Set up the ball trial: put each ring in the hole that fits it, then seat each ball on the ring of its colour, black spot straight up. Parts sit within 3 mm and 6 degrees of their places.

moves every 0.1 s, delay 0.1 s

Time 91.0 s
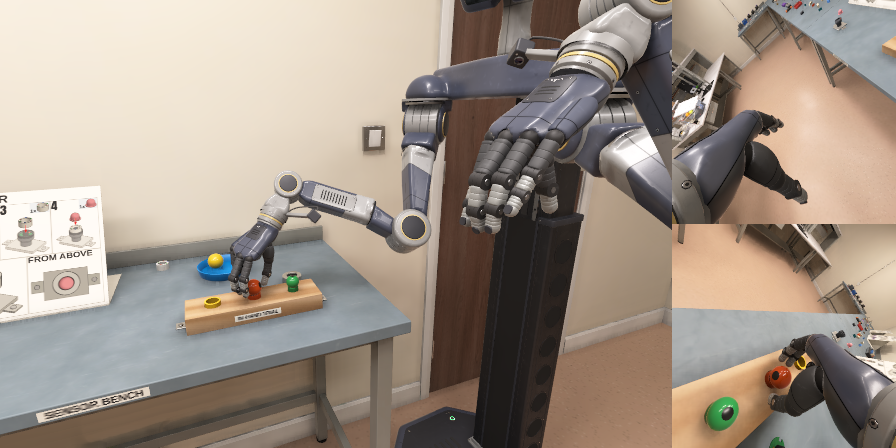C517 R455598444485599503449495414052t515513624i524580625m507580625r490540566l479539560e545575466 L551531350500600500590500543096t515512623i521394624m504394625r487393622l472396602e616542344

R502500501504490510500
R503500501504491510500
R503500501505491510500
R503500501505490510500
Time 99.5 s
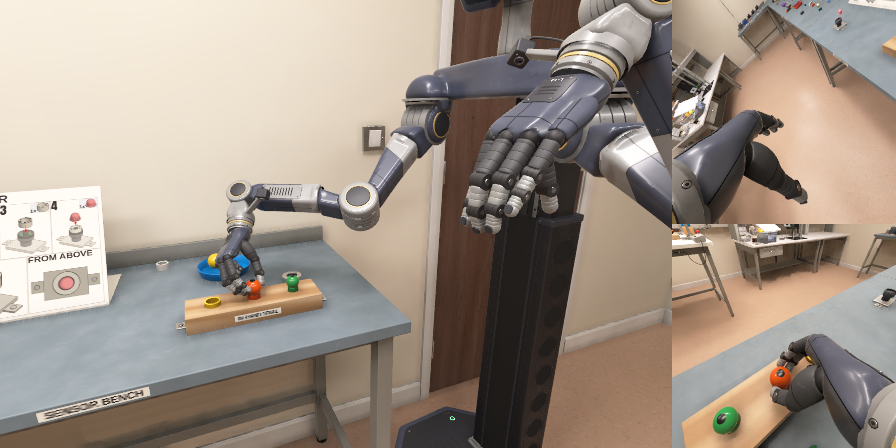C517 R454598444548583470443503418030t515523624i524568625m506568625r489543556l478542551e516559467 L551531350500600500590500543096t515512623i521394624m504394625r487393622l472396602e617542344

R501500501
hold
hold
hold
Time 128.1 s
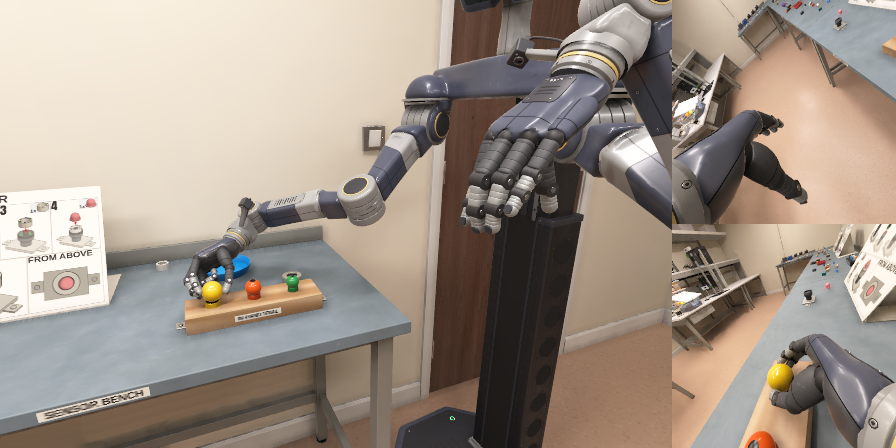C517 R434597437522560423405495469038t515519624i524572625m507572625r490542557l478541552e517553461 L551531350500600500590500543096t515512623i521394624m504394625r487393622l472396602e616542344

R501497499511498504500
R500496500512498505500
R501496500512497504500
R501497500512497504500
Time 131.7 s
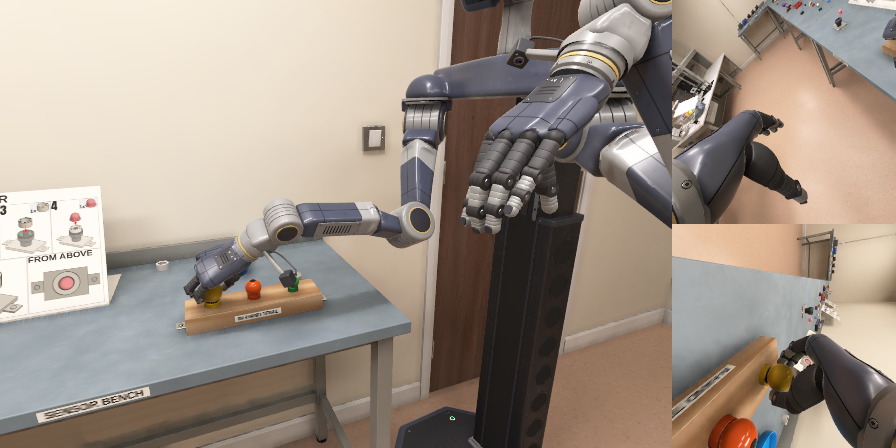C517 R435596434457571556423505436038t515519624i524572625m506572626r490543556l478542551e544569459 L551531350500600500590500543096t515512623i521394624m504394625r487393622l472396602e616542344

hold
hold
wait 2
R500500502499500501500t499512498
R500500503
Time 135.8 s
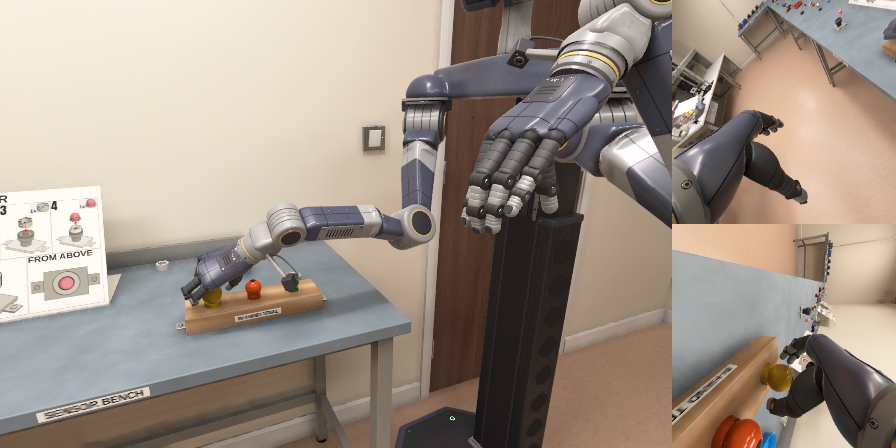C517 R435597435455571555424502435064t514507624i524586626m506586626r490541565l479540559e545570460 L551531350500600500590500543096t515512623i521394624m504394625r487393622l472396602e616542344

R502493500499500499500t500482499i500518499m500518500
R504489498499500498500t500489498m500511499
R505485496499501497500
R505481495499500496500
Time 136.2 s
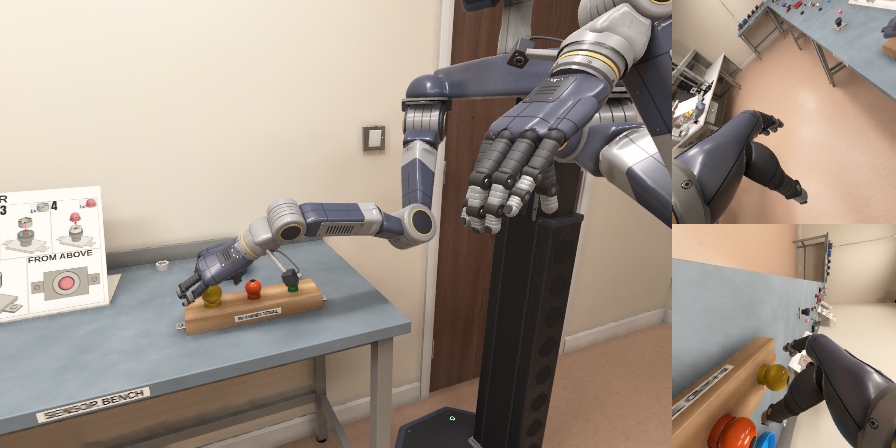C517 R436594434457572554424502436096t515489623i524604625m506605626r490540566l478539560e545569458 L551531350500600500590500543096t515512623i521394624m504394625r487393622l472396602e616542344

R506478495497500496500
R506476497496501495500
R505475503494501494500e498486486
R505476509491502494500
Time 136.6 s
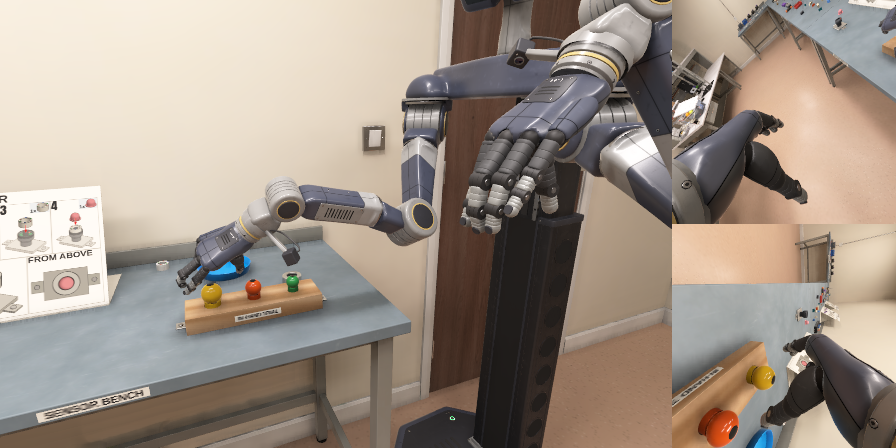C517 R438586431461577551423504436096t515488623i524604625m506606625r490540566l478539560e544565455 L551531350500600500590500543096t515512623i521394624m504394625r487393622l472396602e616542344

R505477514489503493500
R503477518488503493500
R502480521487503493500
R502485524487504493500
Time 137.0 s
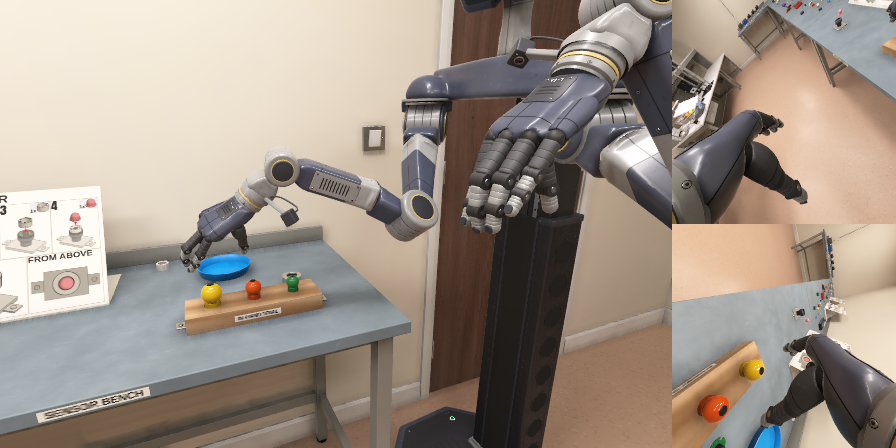C517 R440575437472589537421501438096t515488623i524604625m506606625r490540566l478539560e542559450 L551531350500600500590500543096t515512623i521394624m504394625r487393622l472396602e616542343

R503489527488503494500
R504491529488503494500
R504492530488503494500e491492498
R504492530488502494500e489490498
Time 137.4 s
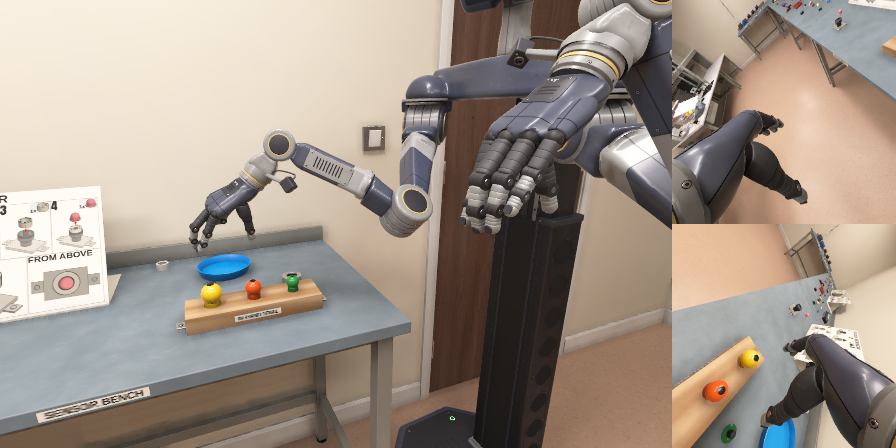C517 R442571446481596522419497442096t515488623i524604625m506606625r490540566l478539560e539558450 L551531350500600500590500543096t515512623i521394624m504394625r487393622l472396602e616542344

R504493529488502494500e486490499
R503494527489503495500
R502495524491503496500
R501495519493502496500
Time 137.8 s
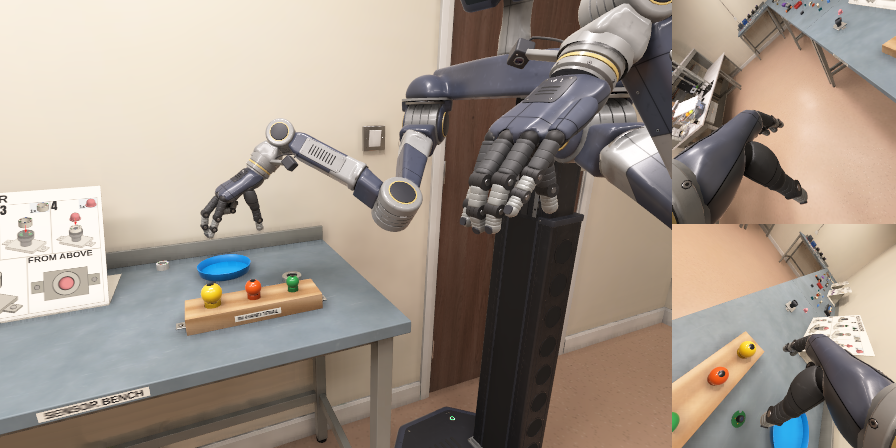C517 R444568459489599503416492447096t515488623i524604625m506606625r490540566l478539560e533553450 L551531350500600500590500543096t515512623i521394624m504394625r487393622l472396602e616542344

R501496514495501497500
R501498509496501498500
R501499505
R501499503
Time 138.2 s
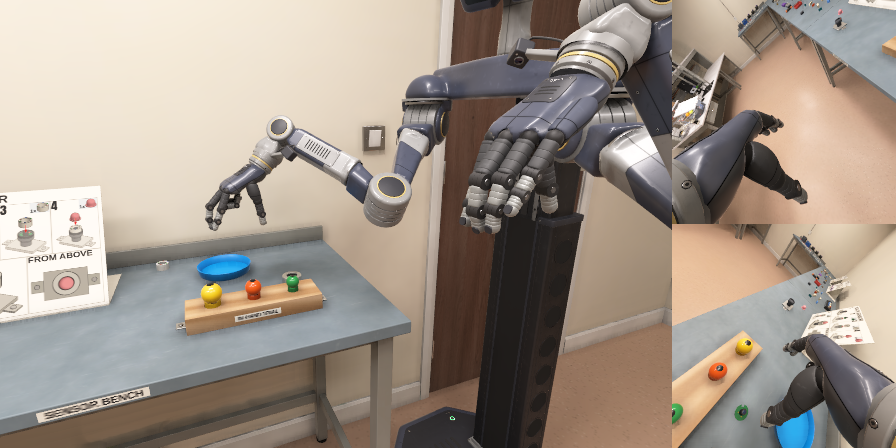C517 R445567464493600495415491449096t515488623i524604625m506606625r490540566l478539560e530551450 L551531350500600500590500543096t515512623i521394624m504394625r487393622l472396602e617542344

hold
hold
hold
hold
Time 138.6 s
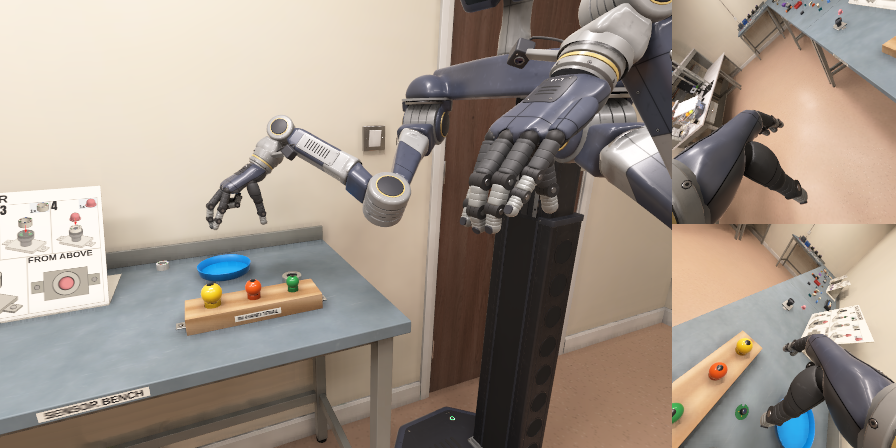C517 R445566464493600496415492449096t515488623i524604625m506606625r490540566l478539560e530551450 L551531350500600500590500543096t515512623i521394624m504394625r487393622l472396602e617542344

hold
hold
hold
hold
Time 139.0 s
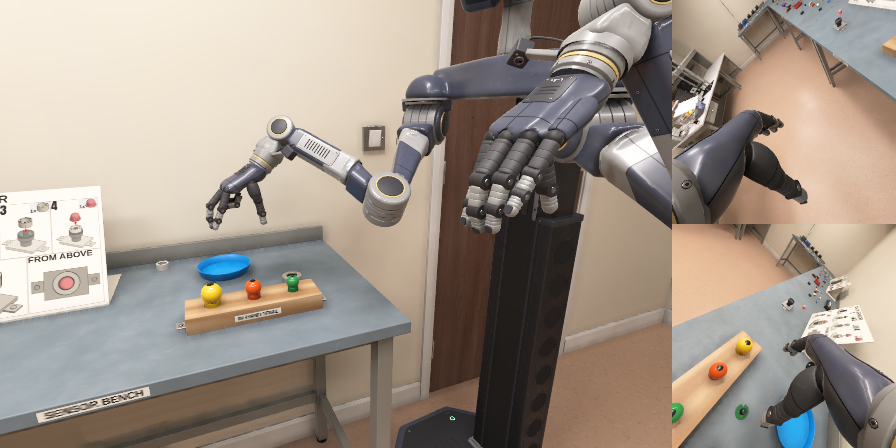C517 R445567464493600496415492449096t515488623i524604625m506606625r490540566l478539560e530551450 L551531350500600500590500543096t515512623i521394624m504394625r487393622l472396602e616542344

hold
hold
hold
hold
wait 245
done
